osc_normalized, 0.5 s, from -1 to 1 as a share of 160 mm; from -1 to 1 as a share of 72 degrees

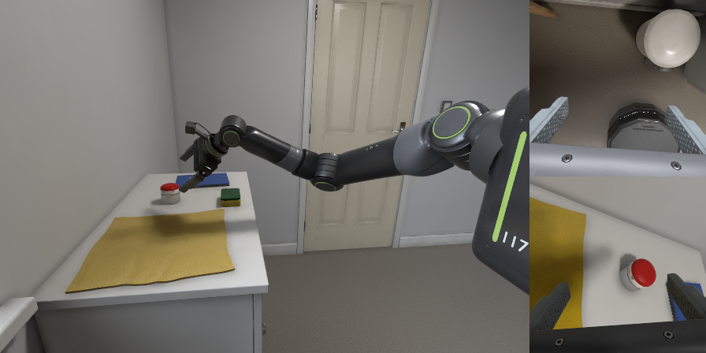R 655 -598 1087, 70 -36 -62, 6 -84 55, 110. L 641 234 894, 0 0 -100, 0 -100 0, 110. Camera 515 220 1328, -11 -95 -30, -99 12 1

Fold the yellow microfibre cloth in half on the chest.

[-0.179, 0.251, -0.351, 0.274, 0.330, 0.111, -1.00, 0.000, 0.000, 0.000, 0.000, 0.000, 0.000, -1.00]
